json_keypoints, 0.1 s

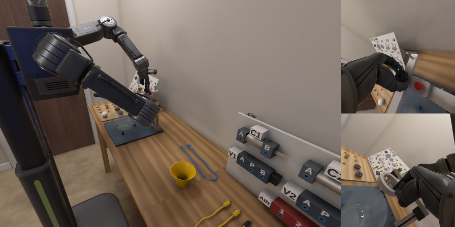R 344 121 219, 34 33 -88, 63 62 47, 0, tips 18 37 68, 15 40 105, 5 37 62, -9 34 56, -19 32 50. L 517 147 251, 0 0 -100, -54 -84 0, 37, tips 13 -14 105, 20 -63 106, 6 -64 106, -8 -34 55, -18 -33 50. Base. Camera 59 -813 590, 50 75 -44, 83 -55 2
{"right": {"points": [303.4, 82.2, 325.3, 337.5, 115.1, 214.6, 350.2, 127.4, 224.0], "thumb": [17.7, 37.4, 67.8], "index": [14.7, 40.5, 104.7], "middle": [5.3, 36.7, 62.4], "ring": [-8.6, 33.6, 55.8], "little": [-18.8, 32.3, 49.9]}, "left": {"points": [516.5, 147.1, 370.7, 501.4, 123.2, 250.6, 532.5, 171.2, 250.7], "thumb": [13.1, -13.9, 104.9], "index": [20.0, -63.4, 105.7], "middle": [5.6, -63.9, 106.0], "ring": [-8.1, -34.3, 55.2], "little": [-18.2, -33.1, 50.0]}, "base": [0.0, 0.0, 0.000]}

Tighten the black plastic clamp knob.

{"right": {"points": [303.2, 83.2, 324.8, 337.3, 116.1, 214.1, 350.0, 128.4, 223.5], "thumb": [17.7, 37.6, 67.2], "index": [14.8, 40.2, 104.7], "middle": [5.3, 36.7, 62.3], "ring": [-8.6, 33.6, 55.7], "little": [-18.7, 32.4, 50.7]}, "left": {"points": [516.5, 146.7, 370.0, 503.4, 128.9, 249.9, 530.2, 164.6, 250.0], "thumb": [13.1, -25.8, 102.9], "index": [19.0, -57.4, 104.7], "middle": [5.6, -57.9, 104.0], "ring": [-8.2, -34.3, 54.5], "little": [-17.2, -33.1, 49.0]}, "base": [0.1, 0.1, 0.000]}
